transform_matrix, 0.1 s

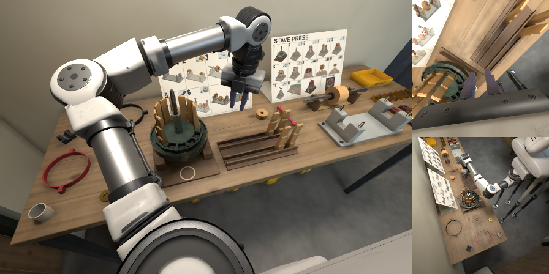R 644 -235 1057, 1 1 -100, -64 -76 -1, 22. Base. Camera 245 -21 1417, 63 -17 -76, -26 -96 0
matrix: 0.765 -0.644 0.007 0.644 -0.645 -0.765 0.006 -0.235 0.002 -0.009 -1.000 1.057; gripper: 0.022
base: 0.000 0.000 0.000

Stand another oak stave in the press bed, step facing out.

matrix: 0.541 -0.841 0.004 0.620 -0.841 -0.541 -0.006 -0.295 0.007 0.000 -1.000 1.045
